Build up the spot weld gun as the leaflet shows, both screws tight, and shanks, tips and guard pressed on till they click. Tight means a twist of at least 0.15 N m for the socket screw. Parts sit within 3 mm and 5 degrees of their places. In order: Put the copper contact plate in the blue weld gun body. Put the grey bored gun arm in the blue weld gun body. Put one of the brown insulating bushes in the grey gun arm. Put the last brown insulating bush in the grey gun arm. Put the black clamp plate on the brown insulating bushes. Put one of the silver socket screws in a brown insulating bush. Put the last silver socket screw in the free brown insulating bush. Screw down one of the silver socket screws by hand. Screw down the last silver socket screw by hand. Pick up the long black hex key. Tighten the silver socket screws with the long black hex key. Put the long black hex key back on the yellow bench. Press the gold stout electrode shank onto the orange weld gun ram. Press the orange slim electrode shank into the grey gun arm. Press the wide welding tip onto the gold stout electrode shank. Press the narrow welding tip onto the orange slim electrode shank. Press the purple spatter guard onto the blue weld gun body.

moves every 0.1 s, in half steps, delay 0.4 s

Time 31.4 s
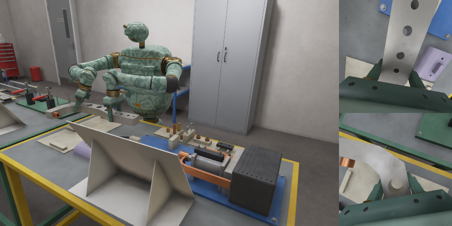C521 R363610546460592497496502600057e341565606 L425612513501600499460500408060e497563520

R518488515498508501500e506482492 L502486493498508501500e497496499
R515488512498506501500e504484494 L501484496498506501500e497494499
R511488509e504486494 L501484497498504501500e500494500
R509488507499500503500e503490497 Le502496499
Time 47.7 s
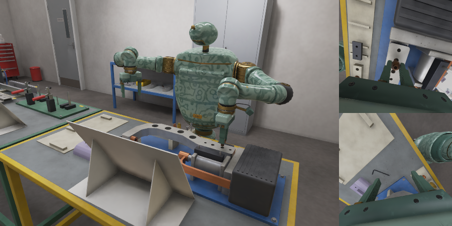C521 R442586538500600498585501553084e416546606 L552607447501600498451499413022e616561477

L500510500
L500512500
L501514502
L501514502
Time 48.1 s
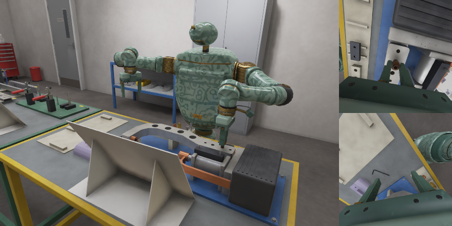C521 R443586538500600498585501553084e416546606 L552609447500600498451498413022e617563477

L500512500
hold
L501502502
hold
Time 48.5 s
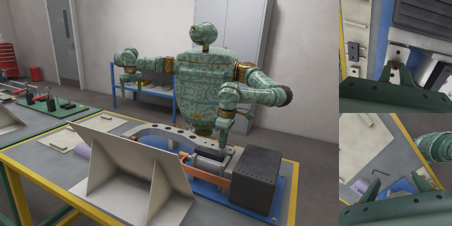C521 R443586538500600498585501553084e416546606 L552612447500600498451498413022e617564478

hold
L500500500500500500500
hold
hold
hold
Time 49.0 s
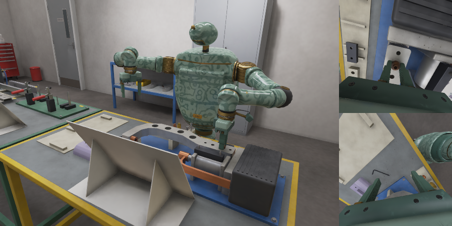C521 R443586539500600498585501553084e416546606 L552613447500600497451498413022e617565478

hold
hold
hold
hold
L500500500500500500522
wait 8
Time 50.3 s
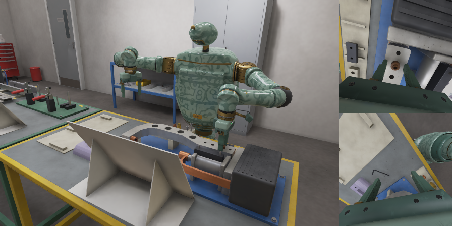C521 R442586538500600498585501553084e416546606 L552613447501600498451498413044e617565478

L501492502
L501482504
L498468511
L492454526
L484454552
L478468582502502499500
L474486596
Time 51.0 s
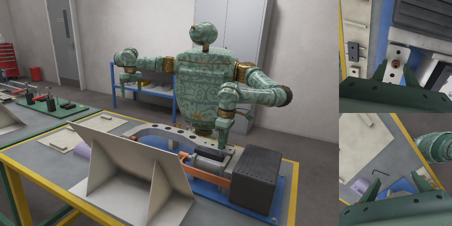C521 R442586538500600498585501553084e416546606 L552611447500600498451498413044e617564478

L470494602
L468498604
L467500607
L468504609
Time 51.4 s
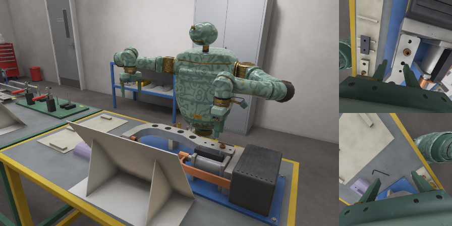C521 R442586539500600498585501553084e416546606 L548603460500600498450498413044e618559477

L469510606
L473528598
L478552588e455536499
L481572568
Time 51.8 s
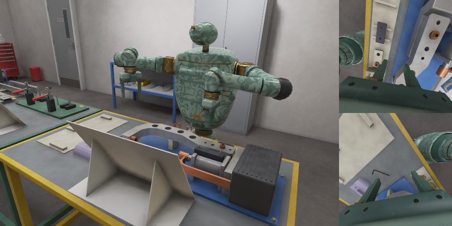C521 R442586538500600498585501553084e416546606 L542603481501600497450498413044e614556476

L487578541
L493568522
L497550510
L499528504
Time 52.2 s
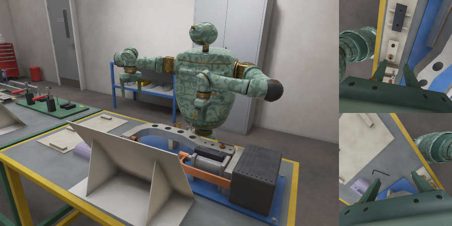C521 R442586539500600498585501553084e416546606 L537611501501600498450498413044e605558475

L501512502
L501504502
hold
L500500500
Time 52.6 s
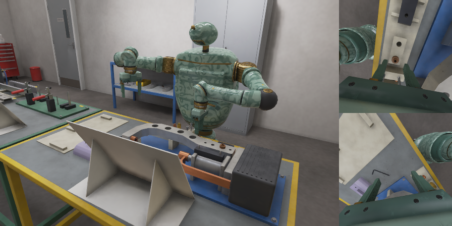C521 R442586538500600498585501553084e416546606 L535624505501600498450499413044e601568477

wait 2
L501502502
L501518502
L499534503
L498534501
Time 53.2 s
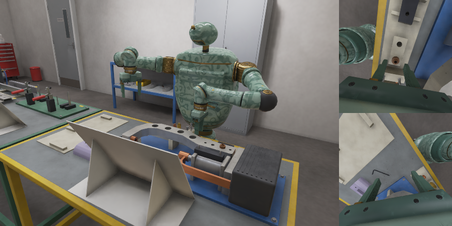C521 R442586538500600498585501553084e416546606 L535625505501600498450499413044e601570477

L500524500
L501514502
L503508501500500500500
hold
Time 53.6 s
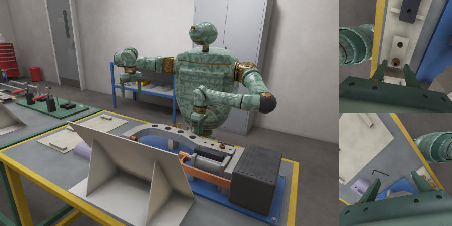C521 R442586538500600498585501553084e416546606 L535630505501600498450499413044e602572478

L500502500
L500500500
hold
hold
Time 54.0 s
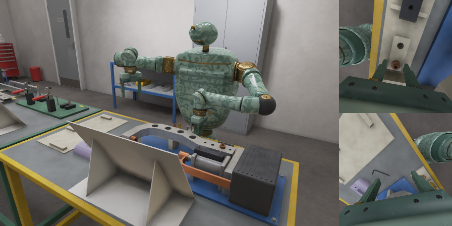C521 R442586538500600498585501553084e416546606 L535633505501600498450499413044e602575478

L500498500500500500460
L500500500500500500460
L501500502500500500460
L501500502500500500478
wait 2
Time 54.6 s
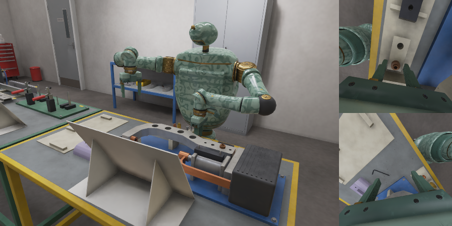C521 R442586538500600498585501553084e416546606 L535633505501600498450499413044e602575478

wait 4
L500484500e500496500
L500466500
L502442495
L504424486
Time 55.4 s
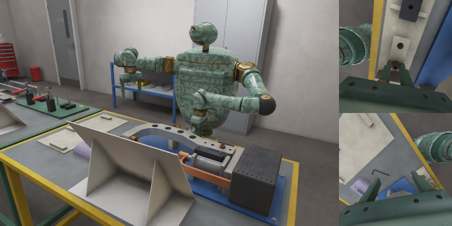C521 R442586538500600498585501553084e416546606 L535633505501600498450499413022e602575478

L504406475
L508400461
L511418435
L513442411e532474500
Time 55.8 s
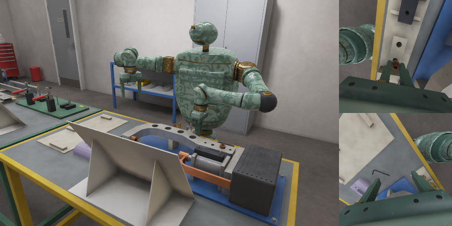C521 R442586539500600498585501553084e416545606 L535624504501600498450499414022e602571477

L516470393
L518488386
L519496383
L518500386
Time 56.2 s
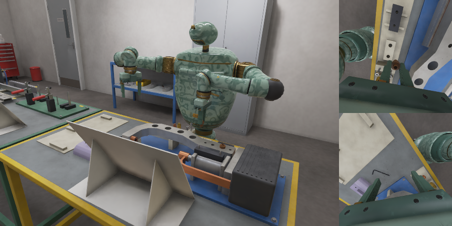C521 R442586539500600498585501553084e416545606 L537606493501600499450499414022e605557475

L518502394
L517504407
L511514439
L505524471
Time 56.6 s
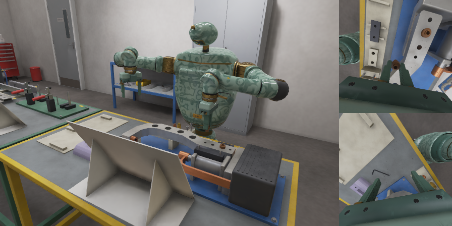C521 R442586538500600498585501553084e416546606 L540603470501600500450500414022e611557476

L502520489
L501512497
hold
hold
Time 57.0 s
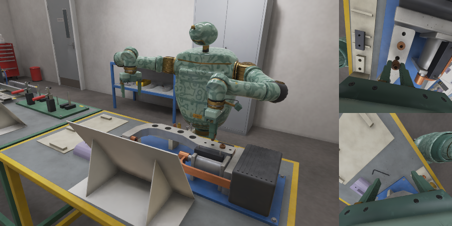C521 R442586538500600498585501553084e416546606 L543605453501600499450500413022e610559476

L500500500
hold
hold
hold
L503502501
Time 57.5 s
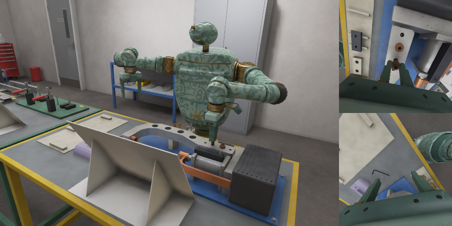C521 R442586538500600498585501553084e416546606 L543607452501600498450499413022e610561476

L503506501
L502508499503500501500
L500508500
L500508500500500500500
L501508502
L503510501
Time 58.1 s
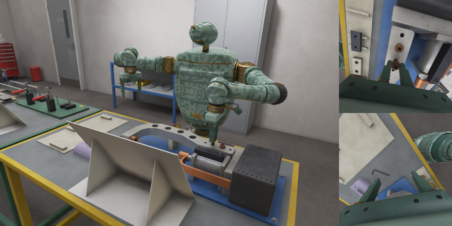C521 R442586538500600498585501553084e416546606 L543608452501600498450499413022e610561476

L502514499
L500514500
L500512500
hold
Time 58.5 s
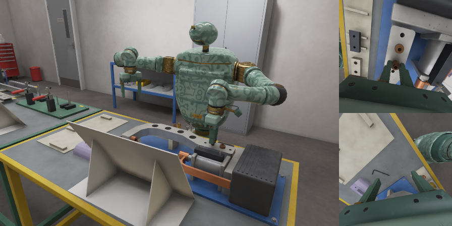C521 R442586539500600498585501553084e416546606 L543610452501600499450500413022e610563476

hold
L500500500500500500538
hold
hold
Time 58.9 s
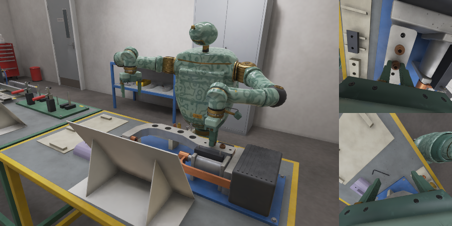C521 R442586539500600498585501553084e416546606 L543613452501600499450500413022e610564477

hold
hold
hold
L503498501
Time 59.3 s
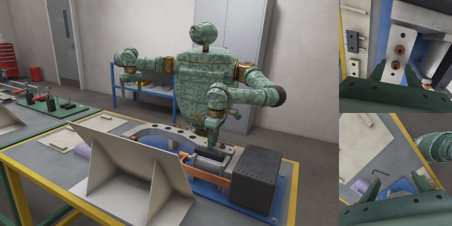C521 R443586539500600498585501553084e416546606 L543613452501600499450500413060e610564477

L503488501
L503476503
L508458510
L518446521
L536454549
L551474573
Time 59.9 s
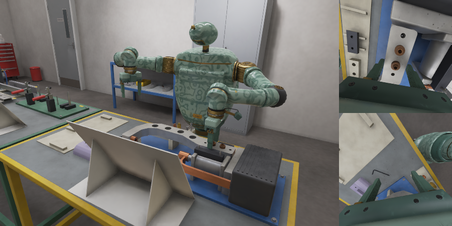C521 R442586538500600498585501553084e416546606 L543612452501600499450500413060e610564476

L559490585e571494516
L560502587
L557518584
L555532580
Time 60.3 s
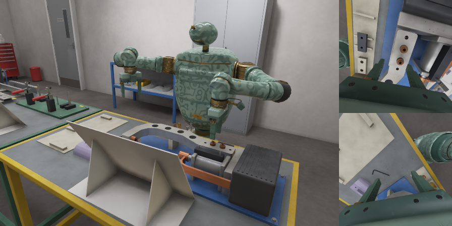C521 R442586538500600498585501553084e416546606 L547603457500600499450499413060e615558477

L544558565501500497500
L529578547
L515586531
L509580520
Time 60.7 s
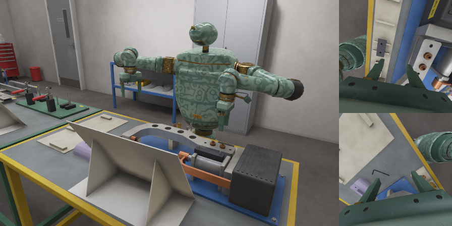C521 R442586538500600498585501553084e416546606 L559603474500600498450499413060e630557480

L504560511
L502538506
L501520502
L500508500
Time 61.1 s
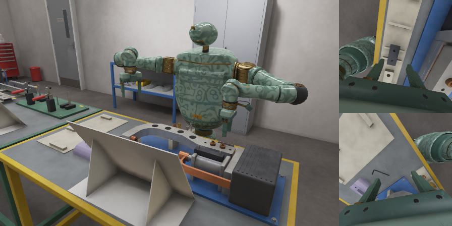C521 R442586538500600498585501553084e416546606 L566618485501600498450499413060e637565484

L500502500
L501502502
hold
hold
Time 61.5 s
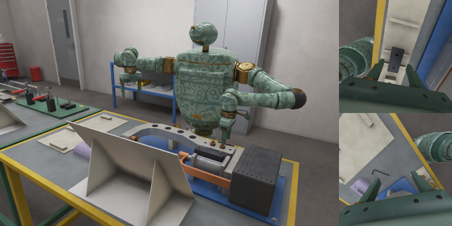C521 R442586538500600498585501553084e416546606 L566627486501600499450500413060e638570486

hold
L503514501
L503528501
L503530501
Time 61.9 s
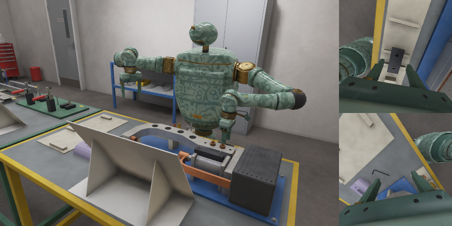C521 R442586538500600498585501553084e416546606 L566628486501600499450500413060e638570486

L501522502498500501500
L501512502
L500506500
hold
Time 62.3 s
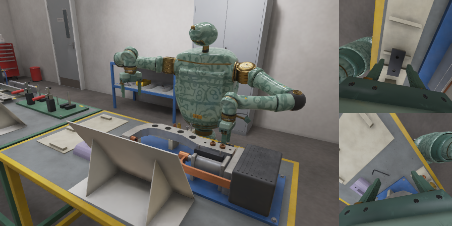C521 R443586538500600498585501553084e416546606 L566632486501600499450500413060e638572486

L500500500
hold
hold
L500500500500500500460
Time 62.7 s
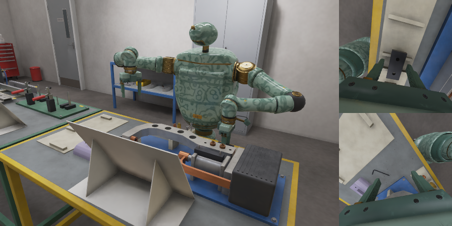C521 R443586539500600498585501553084e416546606 L566635486501600498450499413060e638573487

L500500500500500500460
L501500502500500500460
hold
hold
hold
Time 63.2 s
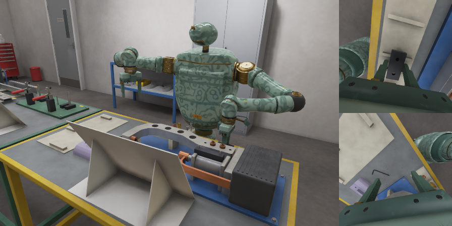C521 R442586538500600498585501553084e416546606 L566635486501600498450499413036e638573487

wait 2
L500486500
L499472498
L501448496
L499428496
L495410491
L490402484
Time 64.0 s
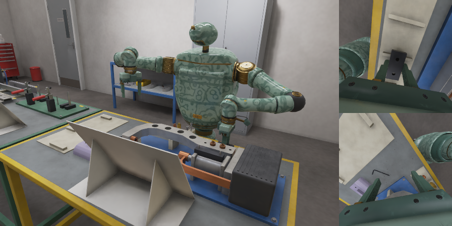C521 R442586538500600498585501553084e416546606 L566634487501600498450499413036e638573487

L481408464
L472422444
L464446428
L458466415
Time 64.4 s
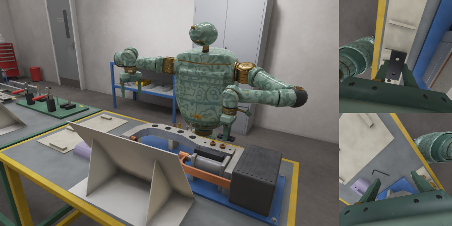C521 R443586538500600498585501553084e416546606 L566620485501600498450499413036e638566485

L454484410
L456494409
L458500415e440516487
L462506428
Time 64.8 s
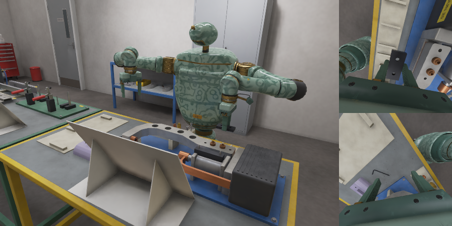C521 R443586538500600498585501553084e416546606 L561605475501600499450500413036e631558481

L474514456
L489520481
L498516494
L500508500
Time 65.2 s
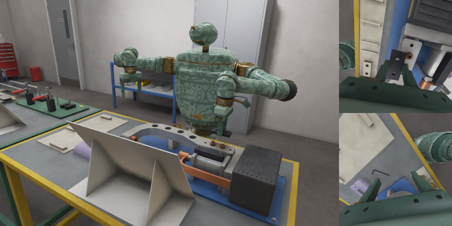C521 R442586538500600498585501553084e416546606 L551603456501600499450500413036e618558477

hold
L498500501
L500498500
hold
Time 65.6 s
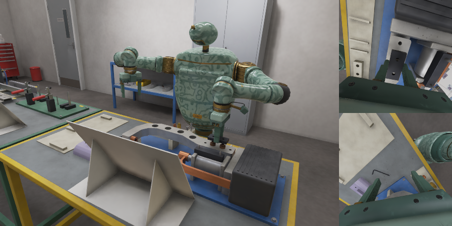C521 R442586538500600498585501553084e416546606 L548606449501600498450499413036e613561477

hold
L500502500
L502504499
L502506499
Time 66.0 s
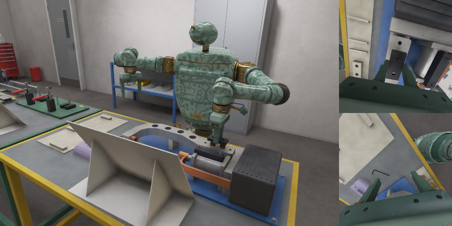C521 R442586538500600498585501553084e416546606 L547607449501600498450499413036e613562477

L503506501
L501506502
L501506502
L501506502
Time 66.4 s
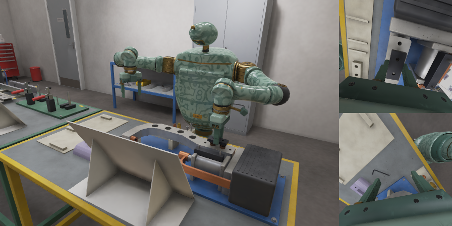C521 R442586538500600498585501553084e416546606 L548608449501600498450499413036e613562477

L501506502
hold
L501500502
hold
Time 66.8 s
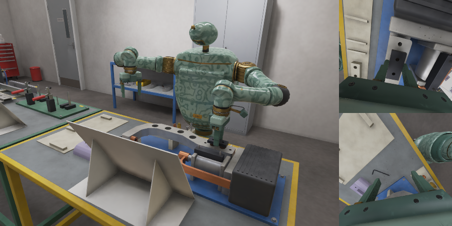C521 R442586538500600498585501553084e416546606 L548610449501600498450499413036e613563477

hold
L500498500
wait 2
L501498502
L501498502500500500516
hold
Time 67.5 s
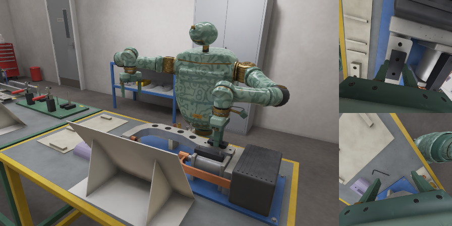C521 R442586538500600498585501553084e416546606 L548610449501600498450499413036e613564477

hold
hold
hold
hold
L501496502
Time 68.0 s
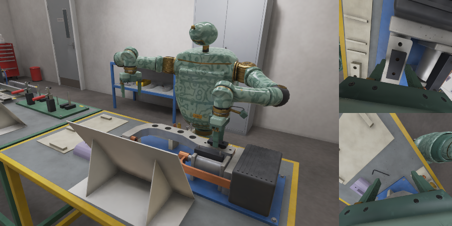C521 R442586538500600498585501553084e416546606 L548610449501600498450499413052e613564477

L501486502
L496470508
L488454525
L475450549
L459464578
L450482600
L447494609
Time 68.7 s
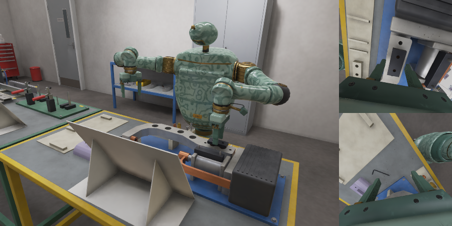C521 R443586538500600498585501553084e416546606 L547606450501600498450499413052e613562477

L446498612
L448498611
L448500611
L449506609e434498504
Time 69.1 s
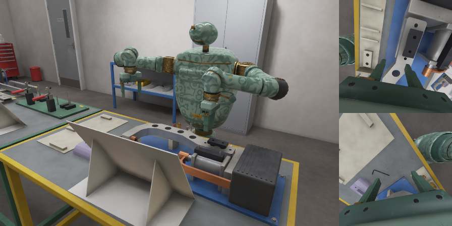C521 R442586538500600498585501553084e416546606 L538600467501600498450499413052e610556476

L452522599
L460544581
L473556558
L487550530
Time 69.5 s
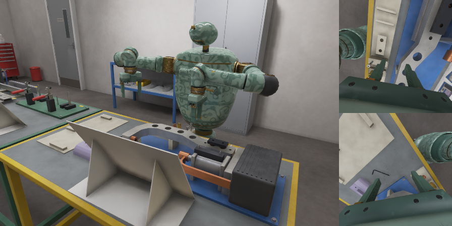C521 R442586538500600498585501553084e416546606 L527600491502600498450499413052e599552475

L497534510
L501518502501500502500
L501506502
L501502502
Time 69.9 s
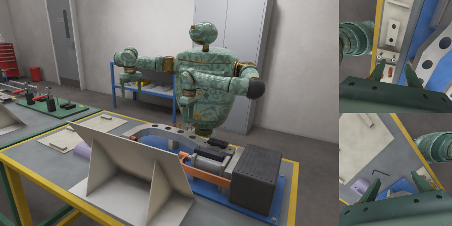C521 R442586538500600498585501553084e416545606 L520609506502600498450499413052e586556477

hold
hold
L500500500500500500480
hold
